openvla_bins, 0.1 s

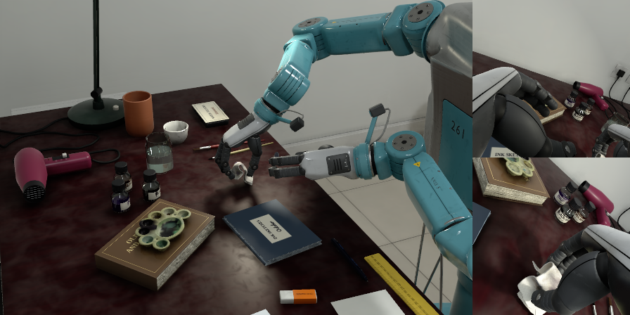R 9 31 1270, 0 87 50, -99 7 -11, 26, tips 15 27 125, 21 67 125, 4 69 125. L 99 5 1096, -57 -1 82, 80 -24 55, 49, tips 15 -15 124, 21 -79 125, 4 -80 125. Camera 698, 0 -87 -50

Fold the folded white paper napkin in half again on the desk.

128 130 129 128 128 128 70 128 128 128 128 128 128 128 128 128 128 128 128 128 128 128 131 128 128 128 128 128 128 128 128 128
